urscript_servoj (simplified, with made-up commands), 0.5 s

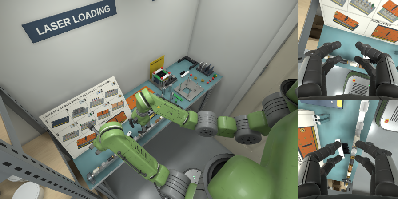R joints -38 19 55 43 129 138 -25, 514 152 99, 11 13 -99, -97 -19 -13, 30, tips 19 -23 146, 18 23 147, -18 23 146, -18 -23 147. L joints 21 -25 89 66 138 125 -137, 532 359 166, 48 14 -87, 28 -96 1, 30, tips 18 23 147, 18 -23 147, -18 -23 147, -18 23 147. Torso joints 686. Base. Camera 151 381 874, 48 -40 -78, -64 -77 0
right: servoj([-0.6637, 0.3339, 0.9652, 0.7530, 2.2560, 2.4146, -0.4391])
right: rq_move(194)
right: set_thumb([0.019, -0.023, 0.146])
right: set_index([0.018, 0.023, 0.147])
right: set_middle([-0.018, 0.023, 0.146])
right: set_ring([-0.018, -0.023, 0.147])
left: servoj([0.3639, -0.4311, 1.5513, 1.1576, 2.4164, 2.1861, -2.3951])
left: rq_move(195)
left: set_thumb([0.018, 0.023, 0.147])
left: set_index([0.018, -0.023, 0.147])
left: set_middle([-0.018, -0.023, 0.147])
left: set_ring([-0.018, 0.023, 0.147])
set_torso([0.686])
set_base([0.000, 0.000, 0.0000])

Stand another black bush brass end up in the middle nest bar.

right: servoj([-0.6488, 0.3623, 0.7352, 0.8355, 2.6867, 2.1425, -0.0775])
right: set_ring([-0.018, -0.024, 0.147])
left: servoj([0.3639, -0.4318, 1.5510, 1.1585, 2.4169, 2.1857, -2.3948])
left: rq_move(194)
set_base([0.000, 0.000, 0.0002])
